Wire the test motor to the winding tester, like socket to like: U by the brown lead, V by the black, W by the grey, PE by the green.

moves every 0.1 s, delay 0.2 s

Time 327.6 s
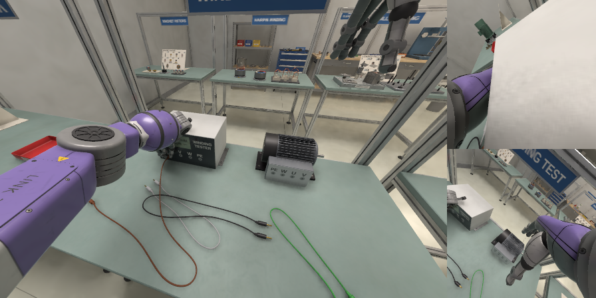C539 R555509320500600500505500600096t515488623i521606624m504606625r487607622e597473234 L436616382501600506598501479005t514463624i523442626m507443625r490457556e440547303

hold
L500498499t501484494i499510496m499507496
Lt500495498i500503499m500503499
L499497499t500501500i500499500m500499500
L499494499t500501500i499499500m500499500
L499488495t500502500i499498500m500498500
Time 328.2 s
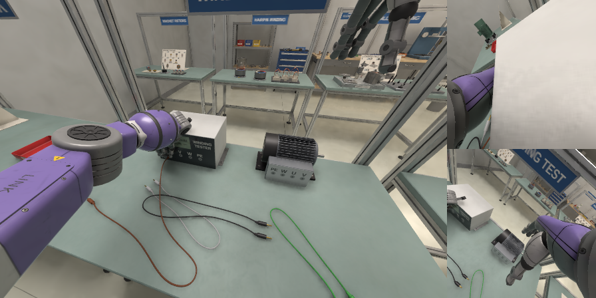C539 R555509320500600500505500600096t515488623i521606624m504606625r487607622e597473234 L436616381501600506598501479006t515463624i524442626m507443625r490457556e439546303

L497483490500498500500t500505500i500496500m500495500r500501502e481482498
L491478479500492500500t500508500i500493500m500492500r500501505
L485477467499487500500r500503506
L476483462499482499500r500502506
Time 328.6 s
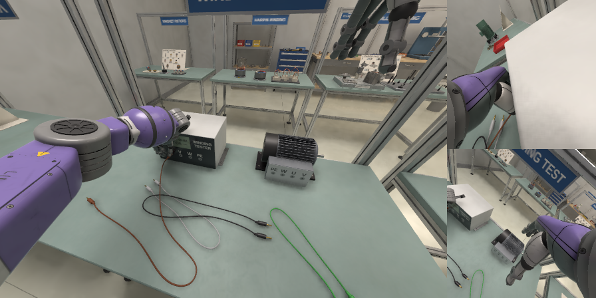C539 R555509320500600500505500600096t515488623i521606624m504606625r487607622e597473234 L435611379500600507598501480010t515465624i523440626m507441625r490457556e434542303

L469491462499478499500r500501505
L465498464499476500500r500500504
L464500466499475500500e475498487
L464502467499474499500e477498487
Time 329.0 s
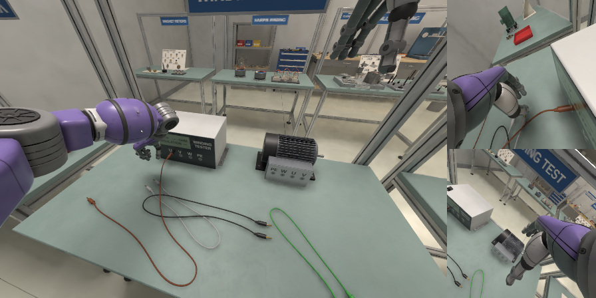C539 R555509320500600500505500600096t515488623i521606624m504606625r487607622e597474234 L425603364499600507600500506022t515472624i524434626m507434625r490460563e418536298

L463502468499473499500
L461503467499473500500
L462503467499474500500
L462503468499474499500
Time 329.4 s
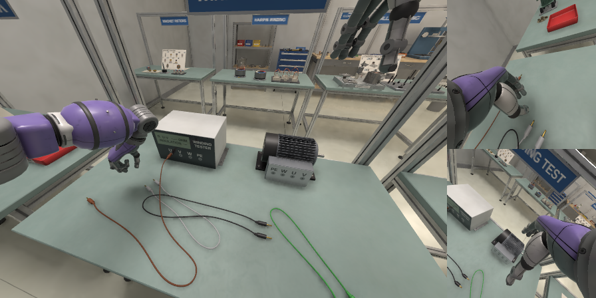C539 R555509319500600500505500600096t515488623i521606624m504606625r487607622e597473234 L409603349498600506590500543023t515472624i524434626m507434625r490460566e406535291

L462504468499476499500
L463506468499479500500
L465507470499482500500
L476510479500488500500
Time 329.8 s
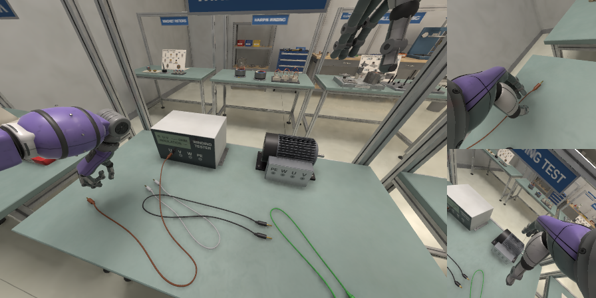C539 R555509319500600500505500600096t515488623i521606624m504606625r487607622e597473234 L393605335497600504567499574023t515472624i524434626m507434625r490460566e396537282

L486512488500493500500e495501493
L494510495500496500500
L499506499500498500500
hold
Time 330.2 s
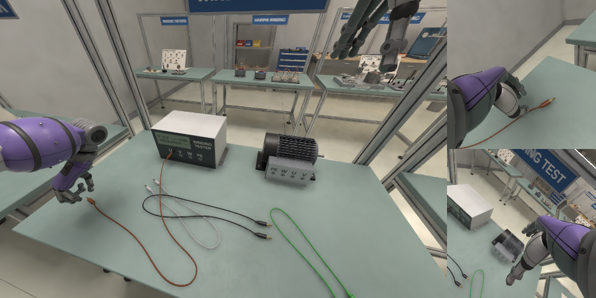C539 R555509319500600500505500600096t515488623i521606624m504606625r487607622e597473234 L381609325496600503551500586023t515472624i524434626m507434625r490460566e391539276

L500501500
hold
hold
hold
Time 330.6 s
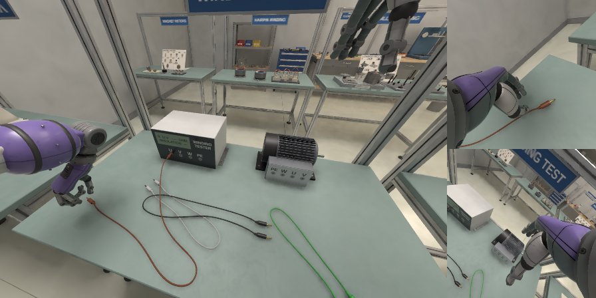C539 R555509320500600500505500600096t515488623i521606624m504606625r487607622e597473234 L381611325496600503549499587023t515472624i524434626m507434625r490460566e391539276

L495510504
L490520509500500501500
L488526510
L490527509
L494524505
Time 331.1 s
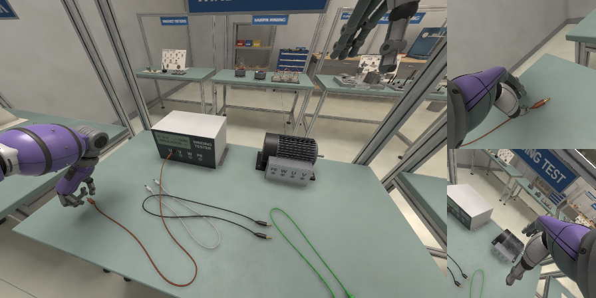C539 R555509320500600500505500600096t515488623i521606624m504606625r487607622e597473234 L378617327496600502549500587023t515472624i524434626m507434625r490460566e393542279

L497518502
L499510500
L500505500
hold
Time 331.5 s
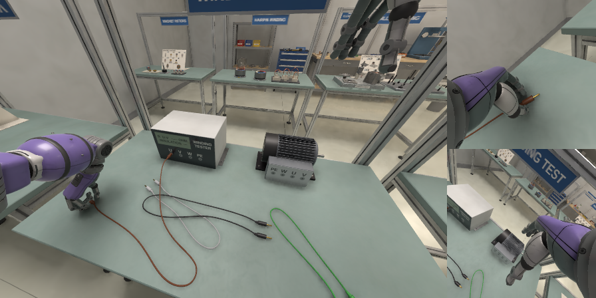C539 R555509319500600500505500600096t515488623i521606624m504606625r487607622e597473234 L375627329495600502549500587023t515472624i524434626m507434625r490460566e399548283

hold
hold
Lm499500500
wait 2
Lt500496500i500506499m500504500
hold
L500501500t500496500i500506499
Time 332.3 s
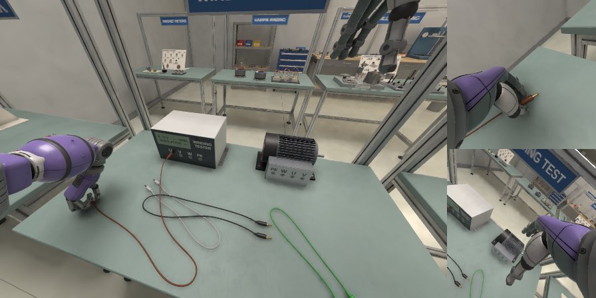C539 R555509320500600500505500600096t515488623i521606624m504606625r487607622e597473234 L375627329495600503549500587023t515472624i524434626m506434625r490460566e399549283

Lt500496500i500504500m500504500
Li500503500
Lt500496500i500503500m500504500
L500502500t500498500i500499500m500504500
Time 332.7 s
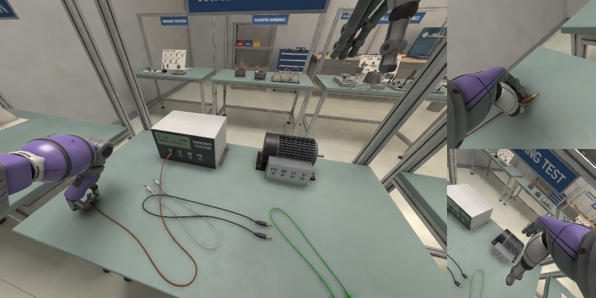C539 R555509320500600500505500600096t515488623i521606624m504606625r487607622e597473234 L375627329495600503549500587013t515468624i524440625m506439625r490460566e399549283

Lt500501500i500499500
L500501500m500504501
Lt500496499i500502500m501500500
Lt501490497i499504499m500501499r500500498
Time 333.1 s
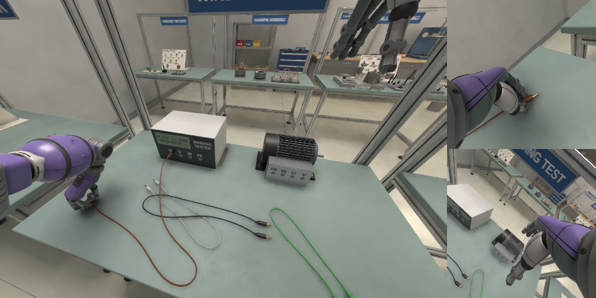C539 R555509320500600500505500600096t515488623i521606624m504606625r487607622e596473234 L375627329495600503549500587010t515466625i524441625m506443625r490460566e399549283

Lt501485495i499506498m500502498r500500497
Lm499504498
Lt501488497i499506498r500500497
Lt501489497r500500497
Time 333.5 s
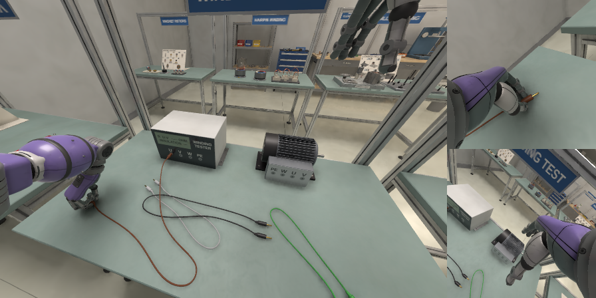C539 R555509320500600500505500600096t515488623i521606624m504606625r487607622e597473234 L376627329495600503549500587007t515465624i524441625m506444625r490460564e399549283

hold
Lr500499497
L499495500
L498485501500501500500
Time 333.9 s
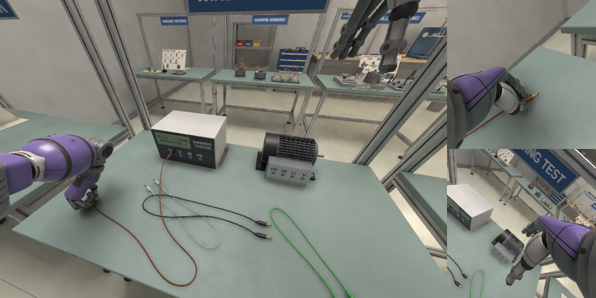C539 R555509320500600500505500600096t515488623i521606624m504606625r487607622e597473234 L376627329495600503549500587007t515464624i524441625m506444625r490460560e399549283

L498472502500503500500r500499498
L500461503501505499500
L509460505502508498500
L523464508502510498500r500499499
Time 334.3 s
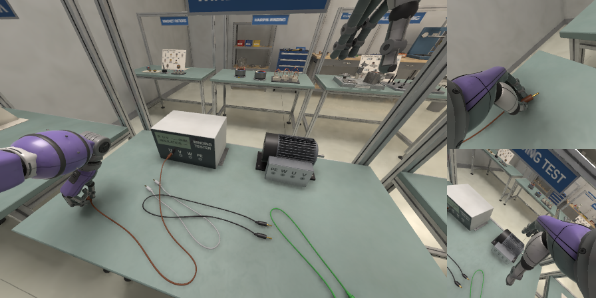C539 R555509319500600500505500600096t515488623i521606624m504606625r487607622e597473234 L375620329495600503551500586007t515464624i524441625m506443625r490459558e397545281

L535475511503512498500e498485499
L543487513503514497500
L547497512502515496500
L548502512502515496500
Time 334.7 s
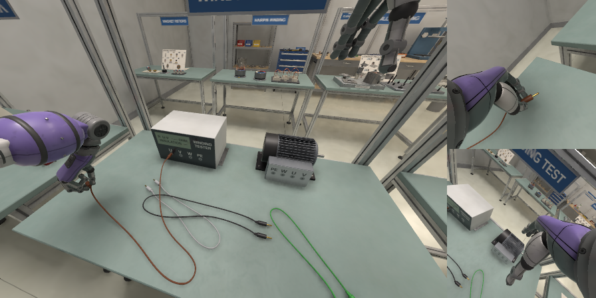C539 R555509320500600500505500600096t515488623i521606624m504606625r487607622e597473234 L384606333499600507563495577007t515464624i524441625m506443625r490457556e393538278

L547503512503515495500
L547504512503515495500e510499510
L547504511502515495500e513499513
L548504512502515495500e515500514
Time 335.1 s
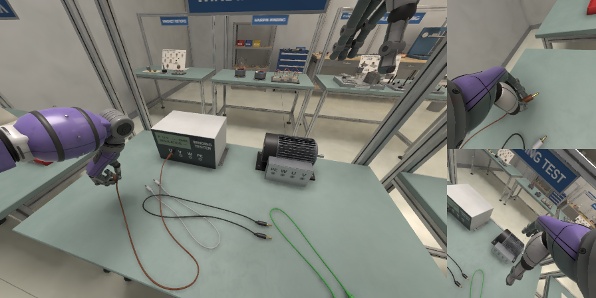C539 R555510320500600500505500600096t515488623i521606624m504606625r487607622e597474234 L405605339507599511579488561007t515464624i524441625m506443625r490457556e396538282

L546504512502514495500
L547504512502514495500
L545503511501512496500
L543503511501510497500
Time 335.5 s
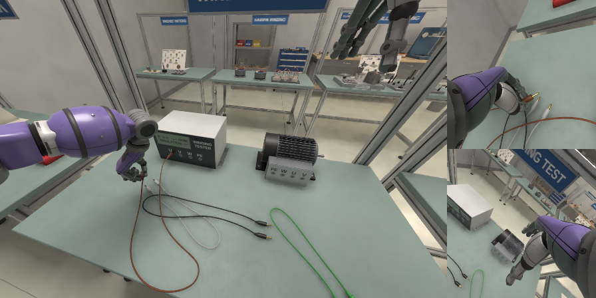C539 R555509319500600500505500600096t515488623i521606624m504606625r487607622e597473234 L427607344516598511589481541007t515464624i524441625m506443625r490457556e403537288

L536503510501508498500
L528502508500505498500e519500511
L519502505500503498500
L508501502
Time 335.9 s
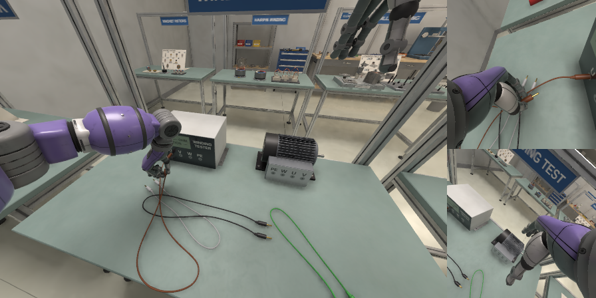C539 R555509319500600500505500600096t515488623i521606624m504606625r487607622e596473234 L445608348522597510594476526007t515464624i524441625m506443625r490457556e412539294

hold
hold
L500499500
B499497497
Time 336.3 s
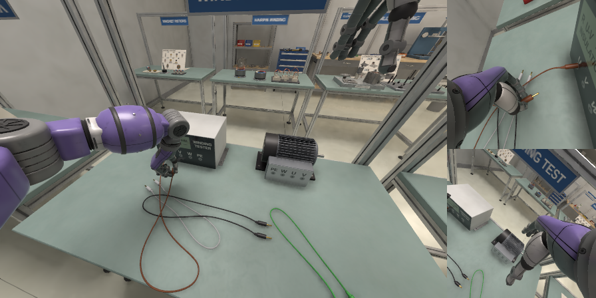C539 R555509320500600500505500600096t515488623i521606624m504606625r487607622e597473234 L451609350524597509594475523007t515464624i524441625m506443625r490457556e416540296

B498493493
B496488488
B495484483
Lt501490497m500506497 B493480479
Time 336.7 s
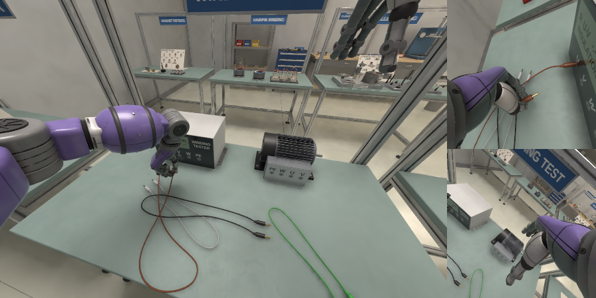C539 R555509320500600500505500600096t515488623i521606624m504606625r487607622e597473234 L451609350524597509594474523007t515464624i524441625m506443625r490457556e416539296

B492476475
B491473471
B489469467
B488467465
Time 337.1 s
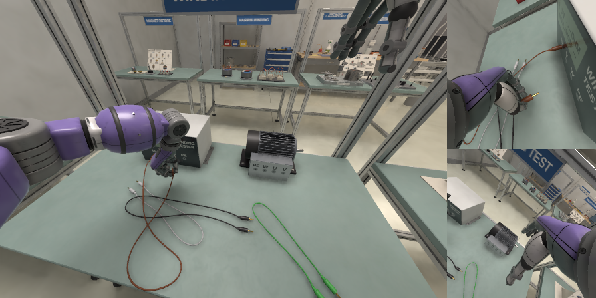C539 R555509320500600500505500600096t515488623i521606624m504606625r487607622e597473234 L451609350524597509594474523007t515464624i524441625m506444624r490457556e416539296

B488465463
B488465463
B488464462
B487464462
